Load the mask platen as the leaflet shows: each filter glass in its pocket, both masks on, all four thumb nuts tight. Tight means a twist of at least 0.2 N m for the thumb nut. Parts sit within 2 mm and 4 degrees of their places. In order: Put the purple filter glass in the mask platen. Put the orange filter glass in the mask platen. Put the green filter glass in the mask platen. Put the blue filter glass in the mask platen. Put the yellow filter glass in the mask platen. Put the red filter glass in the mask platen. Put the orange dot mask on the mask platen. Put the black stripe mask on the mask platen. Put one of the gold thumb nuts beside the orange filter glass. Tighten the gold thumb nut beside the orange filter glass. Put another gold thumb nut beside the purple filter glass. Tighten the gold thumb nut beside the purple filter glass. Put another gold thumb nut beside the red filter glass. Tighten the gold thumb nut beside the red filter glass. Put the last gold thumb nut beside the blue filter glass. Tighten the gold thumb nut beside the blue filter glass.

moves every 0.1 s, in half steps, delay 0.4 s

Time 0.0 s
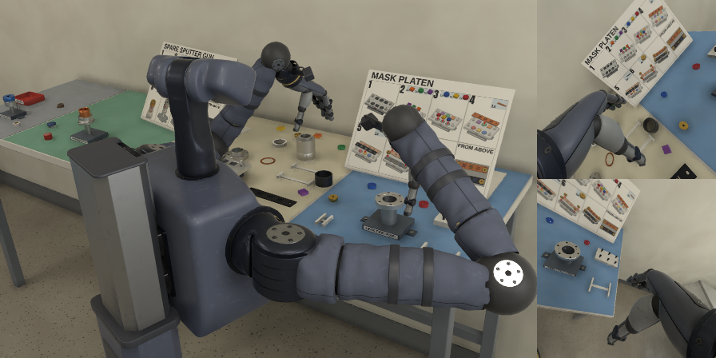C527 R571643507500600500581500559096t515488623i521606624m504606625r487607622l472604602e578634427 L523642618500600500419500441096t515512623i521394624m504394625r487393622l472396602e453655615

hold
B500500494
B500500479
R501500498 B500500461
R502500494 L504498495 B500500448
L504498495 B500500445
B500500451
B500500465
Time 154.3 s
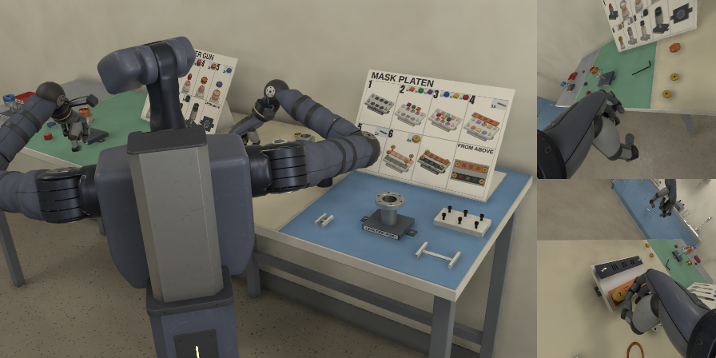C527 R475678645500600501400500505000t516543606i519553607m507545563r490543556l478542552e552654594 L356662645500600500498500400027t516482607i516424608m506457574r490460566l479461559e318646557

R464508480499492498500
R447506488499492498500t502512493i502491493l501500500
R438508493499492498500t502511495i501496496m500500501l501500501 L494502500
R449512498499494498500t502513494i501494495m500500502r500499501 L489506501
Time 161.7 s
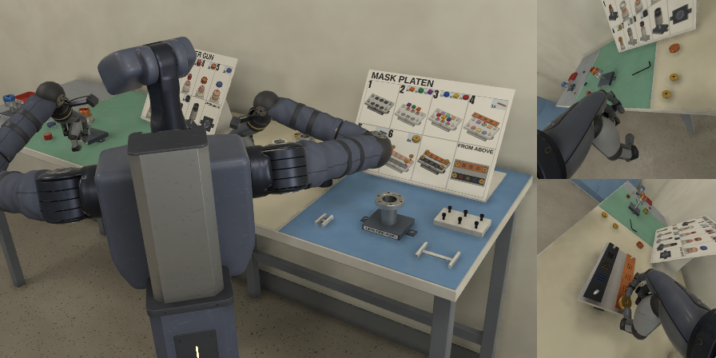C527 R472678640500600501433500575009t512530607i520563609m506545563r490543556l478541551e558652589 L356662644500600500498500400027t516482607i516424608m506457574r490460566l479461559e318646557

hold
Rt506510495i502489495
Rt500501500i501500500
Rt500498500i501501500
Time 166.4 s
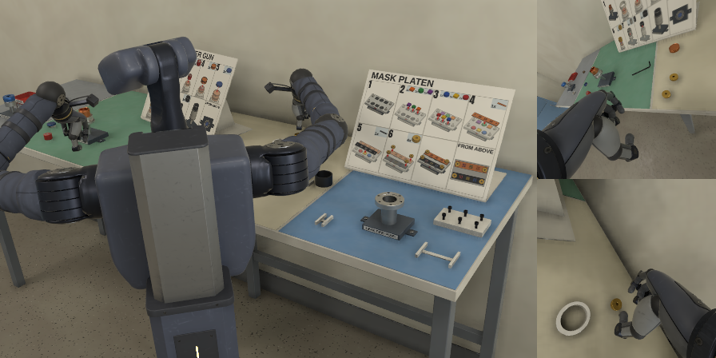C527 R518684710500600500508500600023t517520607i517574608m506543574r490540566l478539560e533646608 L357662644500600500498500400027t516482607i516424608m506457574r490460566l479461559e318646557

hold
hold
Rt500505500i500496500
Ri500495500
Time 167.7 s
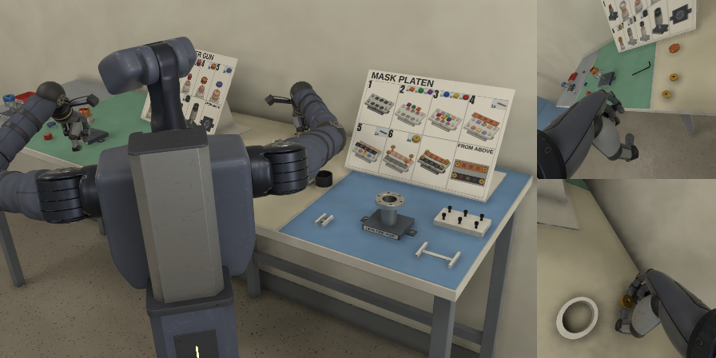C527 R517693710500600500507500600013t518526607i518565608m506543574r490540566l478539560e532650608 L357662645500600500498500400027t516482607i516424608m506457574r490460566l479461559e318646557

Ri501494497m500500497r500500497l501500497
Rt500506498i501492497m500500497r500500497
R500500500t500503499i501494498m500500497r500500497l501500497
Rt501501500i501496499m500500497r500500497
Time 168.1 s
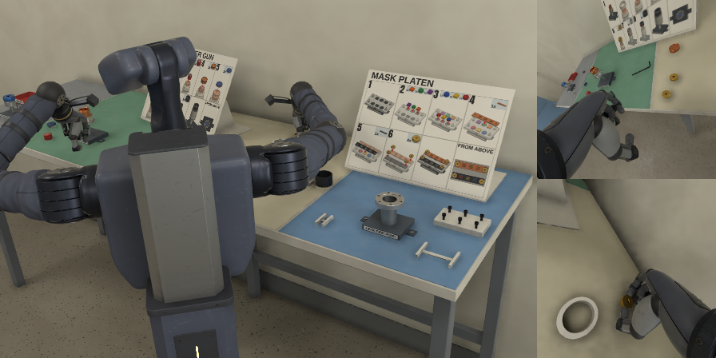C527 R517693710500600500507500600011t517528606i518564608m506543573r490540565l479539559e532650608 L357662645500600500498500400027t516482607i516424608m506457574r490460566l479461559e318646557

R500498500m500500497l500500498
R500490500t500501499m500501498r500501499l500501499
R499480498
R490466491500494500500
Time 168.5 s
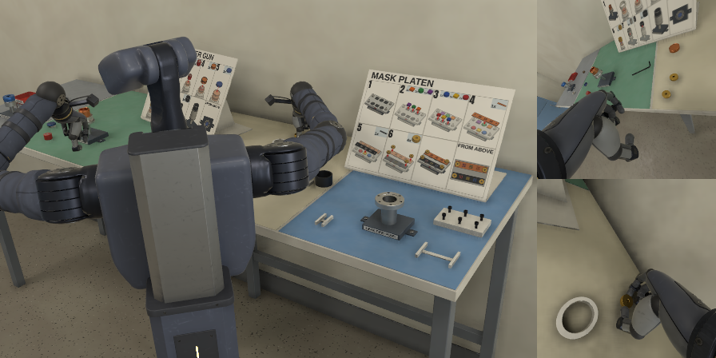C527 R517693710500600500507500600010t517529607i518563608m506543569r490540561l479539555e532650608 L357662645500600500498500400027t516482607i516424608m506457574r490460566l479461559e318646557

R478458484500486500500
R456460469500476500500e528488489
R435466455500468500500e531498484
R418474444500458500500i500495498r499501500e525510484
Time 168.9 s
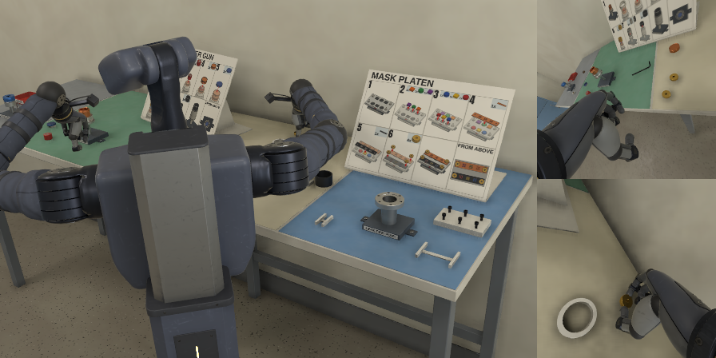C527 R517690710500600500506500600011t518528607i518564608m506544566r491541560l479540554e532649608 L357662645500600500498500400027t516482607i516424608m506457574r490460566l479461559e318646557

R406480435500450500500t500503499r499501499e520510487
R399484431498442499500t500503498i501494497m500500499l500501499e511510491
R395486430498438501500t500504498i501493497m500500498r500501498l500501498e501508498
R393484429498436501500t500505498m500501497r500501498e491506504
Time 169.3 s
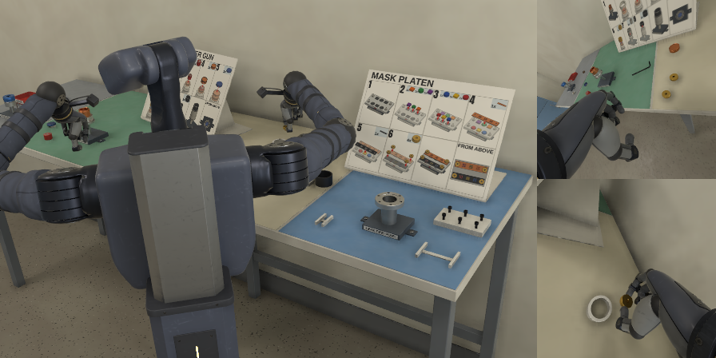C527 R506681702500600500486500599011t518528607i518564608m506544566r491541560l479540554e538648605 L357662645500600500498500400027t516482607i516424608m506457574r490460566l479461559e318646557

R393484429498436501500i502492497r500501498l500501498e481504509
R393484429499438502500r500501498
R397484430499442502500
R400488433498448501500t500505497
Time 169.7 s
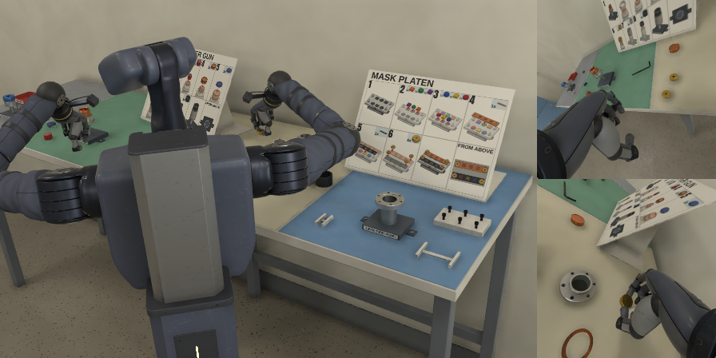C527 R484678687501600501445500584010t518529607i518563608m506544565r490542558l479541553e541650603 L357662645500600500498500400027t516482607i516424608m506457574r490460566l479461559e318647557

R409490440498454499500
R424496450500466500500
R440500461499476502500t500502498i500494497
R463508475499486502500t500501499i500496498m500499501r500500501l500499501
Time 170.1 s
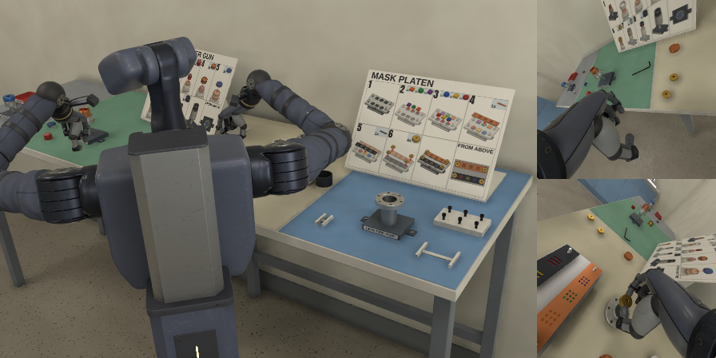C527 R461675672500600501414500551010t518528607i519563608m506545563r490543556l478542551e535651606 L357662645500600500498500400027t516482607i516424608m506457574r490460566l479461559e318646557

R482512489500494500500m500499502r500500502
R493508494t499501499r500499502l501499502
R497502497m500500502r500499502
hold
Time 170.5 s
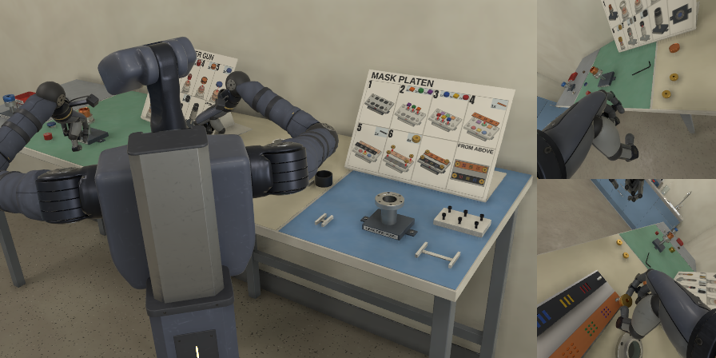C527 R445674662500600501404500529010t518529606i518563608m506545563r490543556l478542551e527652609 L356662645500600500498500400027t516482607i516424608m506457574r490460566l479461559e318646557

hold
hold
R502502501
R501506502
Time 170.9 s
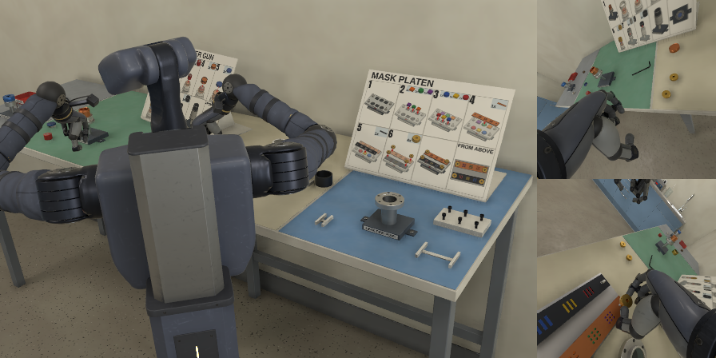C527 R444676660500600501404500528010t518528607i518564608m506544566r490542559l479541553e526653609 L357662645500600500498500400027t516482607i516424608m506457574r490460566l479461559e318646557

R501506502
hold
R500502500
R500502500
R500504500500504500500
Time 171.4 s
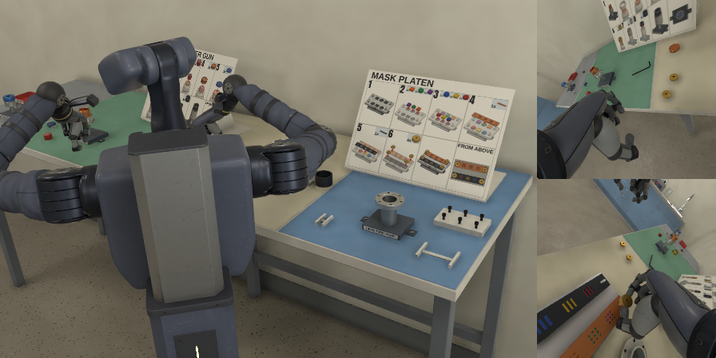C527 R444676661500600501404500528010t518528607i518564608m506544566r490542559l479541553e526654609 L357662645500600500498500400027t516482607i516424608m506457574r490460566l479461559e318646557

R501502498500512500500
R501502498500520500500
R500502500500526500500
R501502502500532500500
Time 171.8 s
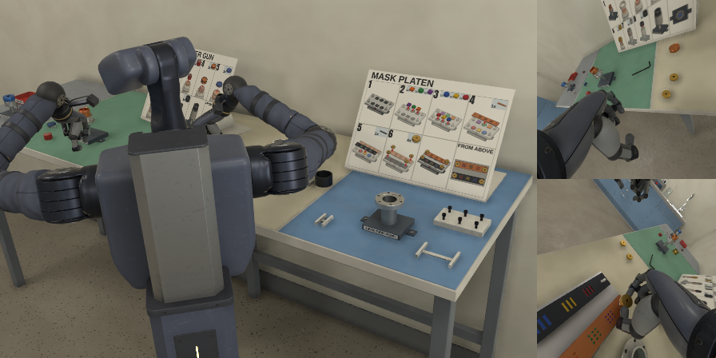C527 R444677661500600501404500528010t518528607i518564608m506544566r490542559l479541553e526654609 L357662645500600500498500400027t516482607i516424608m506457574r490460566l479461559e318646557

R503502503500534500500
R504502499500536500500
R503502497500536500500
R501502496500536500500i501495497m500500501
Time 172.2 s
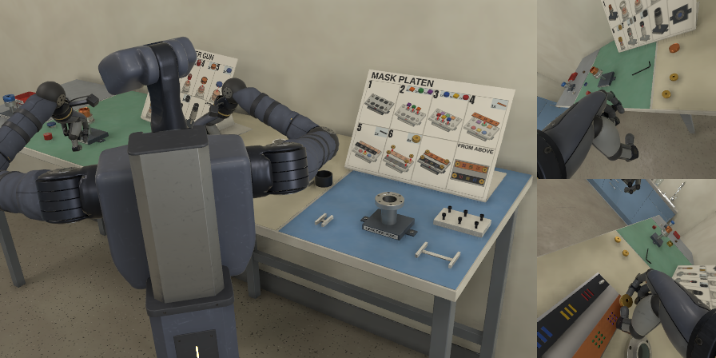C527 R444678661500600500409500541010t518528606i518564608m506544566r490542559l479541553e527655608 L357662645500600500498500400027t516482607i516424608m506457574r490460566l479461559e318646557

R499502498500536500500t500502499i501494497
R499504498500532500500t500501500i501495498
R501504498500526500500m500500499
R500502500500518500500t500501499
